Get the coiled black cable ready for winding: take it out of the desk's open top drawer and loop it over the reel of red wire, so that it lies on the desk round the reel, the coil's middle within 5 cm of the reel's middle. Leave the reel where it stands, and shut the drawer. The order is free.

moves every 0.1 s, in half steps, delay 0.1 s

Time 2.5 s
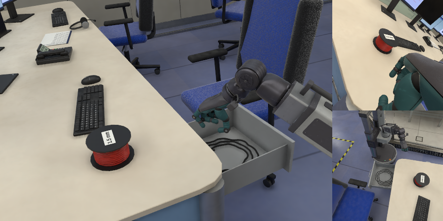C532 R522656466499600500419500559021t516520607i516575606m507536586r491531578l482532570e566617441

R527538580503538500500
R526538582503538500500
R524538580501538498500
R526538582500538500500
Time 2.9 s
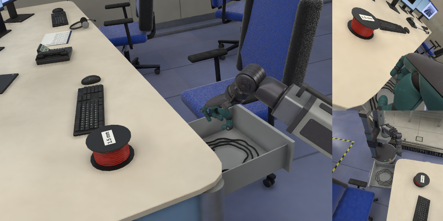C532 R528665483500600500438500579026t516517606i516579605m506536587r492531578l482532570e567624450

R525538579503538500500
R527538580503538500500
R526538582503538500500
R527540583501538498500
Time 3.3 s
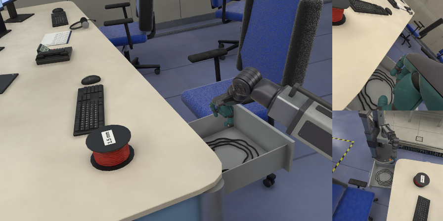C532 R534673501499600501462499592026t516517606i516579605m506536587r492531578l482532570e567630460

R527544586501538498500
R528548588503538500500
R529550590503536500500
R529552590501534498500
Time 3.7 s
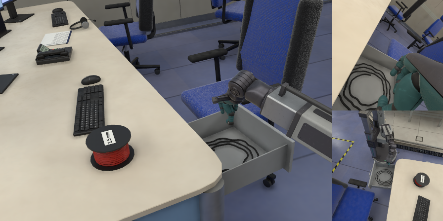C532 R541683519499600501488499599026t516517606i516579605m506536587r492531578l482532570e565638474

R528556591501532498500
R528558591501530498500
R528560588503528500500
R529562587503526500500
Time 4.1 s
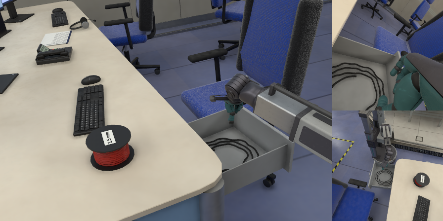C532 R548696539500600501511499599026t516517606i516579605m506536587r492531578l482532570e565648491

R527562586501524498500
R529564587501524498500
R529564587501524498500
R526562584503522500500
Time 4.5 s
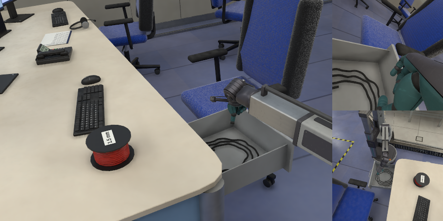C532 R554709557500600501528499596026t516517606i516579605m506536587r492531578l482532570e565660508

R522554576503520500500
R518544562501518498500
R513528540501512498500
hold
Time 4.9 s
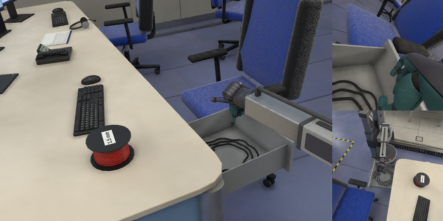C532 R559719570501600501540499592026t516517606i516579605m506536587r492531578l482532570e564668522

R499500502
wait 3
R500498497
R498498496
hold
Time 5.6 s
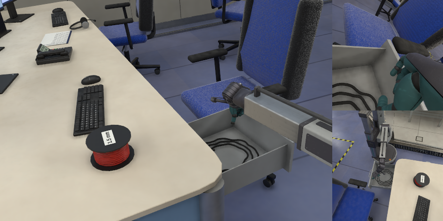C532 R559719571501600502540498592026t516517606i516579605m506536587r492531578l482532570e564668522

hold
R498502499
R496522499
R490546499
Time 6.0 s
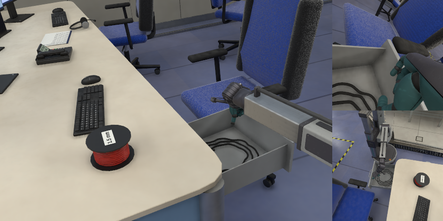C532 R559720571501600502540498592026t516517606i516579605m506536587r492531578l482532570e564670522

R487568500
R486576498
R486582498
R486578498
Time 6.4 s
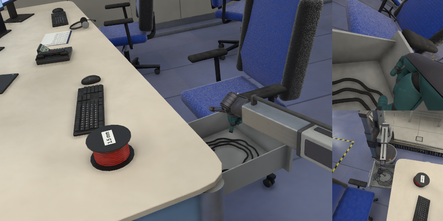C532 R556735571501600501540498592026t516517606i516579605m506536587r492531578l482532570e561684522

R487566500
R490550499
R496526499
R498506499
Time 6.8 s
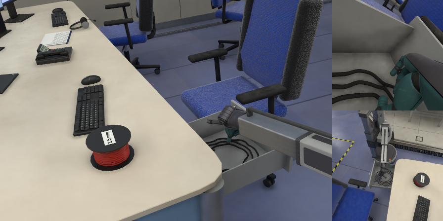C532 R554748571501600501540498592026t516517606i516579605m506536587r492531578l482532570e560693523

hold
hold
R500500500
R500504500
R501508498
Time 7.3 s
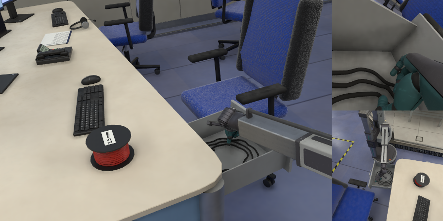C532 R554749571501600502540498592026t516517606i516579605m506536587r492531578l482532570e560694523

R501510498
R500510500
R500510500
R498508499
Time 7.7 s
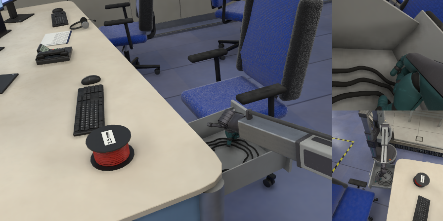C532 R554751571501600502540498592026t516517606i516579605m506536587r492531578l482532570e560696523

R498508499
R498508499
R501508498
R498498499
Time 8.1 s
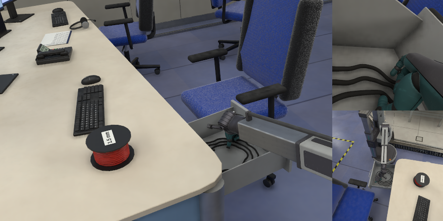C532 R554753571501600502540498592025t516517606i516579605m506536587r492531578l482532570e560698523

R498498499t499499500
hold
hold
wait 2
R503500500503500500500t500501500i500499500
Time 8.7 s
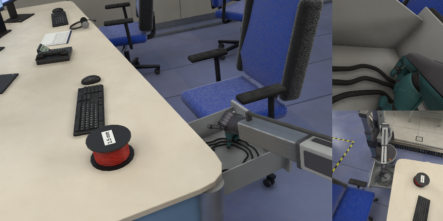C532 R554753571501600501540498592026t516517607i516579605m506536587r492531578l482532570e560697523

Rt501504498i501496500
R503502500503500500500i501495500
Rt501504498i501495500
Rt500504499i500495500
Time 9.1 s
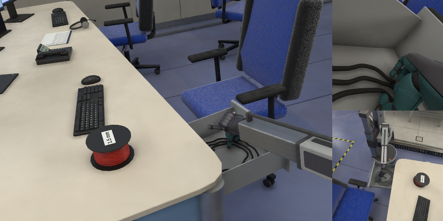C532 R555753571501600503540497592019t517521605i517574605m506536587r492531578l482532570e560698522

R498500499t500505499i500495500
R498500499i500495500
Rt501503500i501495500
R501500498t501503500i501495500
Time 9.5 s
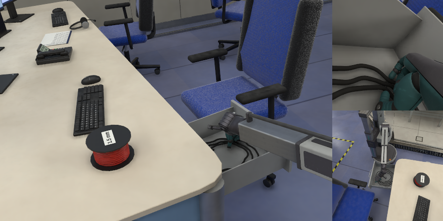C532 R555753571501600503540497592012t517526604i518569605m506536587r492531578l482532570e560698522

Ri501495500
Rt500503500i500495500
R498502499t499504500i500495499
Rt500504500i501495499
Ri501495498
Rt500502499i500497499m500500499
Rt500504497i501494497m500499497r500499497l501500498
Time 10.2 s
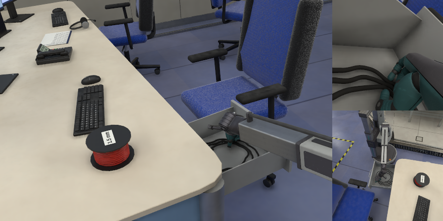C532 R555753571501600503540497592006t518529604i518565605m506536585r492531577l482532569e560698522

Rt500507497i501492496m500498496r500499496l501499496
Rm500498496r500499496l502499496
Rm500498496r500499496l502499496
Rt501512495i503487493m500498496r500499496l501499496
Rt502520490i505480487m500499496r500499496
Rt502525486i505476482m500499496r500499496l501500497
Rt502525486i506476482m500499496r500499496l501500497
Rm500499496r500499496l501500497
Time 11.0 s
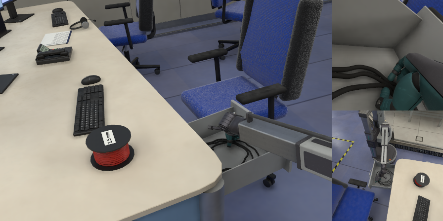C532 R555754571501600503540497592001t519531604i518563604m507533578r492529570l484530561e560698522

Rm500499496r500499496
R498500499i506476482m500500496r500500496l500501498
Rt501524485
Rm500500497l500501499
